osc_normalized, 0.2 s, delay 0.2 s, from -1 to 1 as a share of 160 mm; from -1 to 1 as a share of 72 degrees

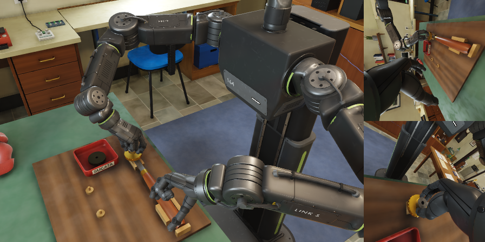R 455 -101 62, 0 0 -100, -79 62 0, 24, tips 13 21 104, 20 58 105, 5 58 105, -9 33 55, -18 33 50. L 513 220 182, 68 -6 -73, 10 100 0, 70, tips 13 2 105, 20 -80 105, 5 -80 105, -8 -34 56, -18 -33 50. Base. Camera 684 566 723, -41 -67 -62, -86 51 1

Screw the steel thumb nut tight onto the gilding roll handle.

[0.000, 0.001, -0.004, 0.000, 0.001, -0.164, 0.83, 0.008, 0.040, -0.011, -0.005, -0.015, -0.007, 0.000, -0.009, -0.007, 0.000, 0.003, -0.012, 0.001, -0.003, -0.007, 0.001, 0.002, -0.001, 0.000, 0.000, 0.000, -0.73, 0.000, 0.000, 0.000, 0.000, 0.000, 0.000, 0.000, 0.000, 0.000, 0.000, 0.000, 0.000, 0.000, 0.000, 0.000, 0.000, 0.000, 0.000]
